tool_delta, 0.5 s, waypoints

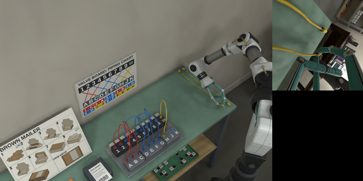R 515 1533 1262, 53 51 -68, 31 -86 -40, 38, tips 0 54 154, 10 3 199, -12 2 200. Base. Camera 1565, -1 74 67, 100 2 0

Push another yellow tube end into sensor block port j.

R393535450534503498485t500500500i493499498m508501498 B500500500
